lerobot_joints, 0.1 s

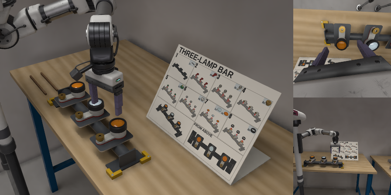R joints 20 107 89 104 73 86 42, 379 -468 185, -1 0 -100, -25 97 0, 90. Torso joints 683. Base. Camera 15 -1166 711, 50 68 -54, 80 -60 -1
{"j1.pos": 19.7, "j2.pos": 107.1, "j3.pos": 89.2, "j4.pos": 104.3, "j5.pos": 72.7, "j6.pos": 86.1, "j7.pos": 42.1, "grip.pos": 82, "t1.pos": 682.9, "forward.pos": 0.0, "left.pos": 0.0, "turn_left.pos": 0.0}

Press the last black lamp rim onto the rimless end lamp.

{"j1.pos": 20.7, "j2.pos": 108.4, "j3.pos": 87.8, "j4.pos": 104.1, "j5.pos": 71.1, "j6.pos": 87.3, "j7.pos": 40.8, "grip.pos": 82, "t1.pos": 682.8, "forward.pos": -0.3, "left.pos": -0.2, "turn_left.pos": 0.0}
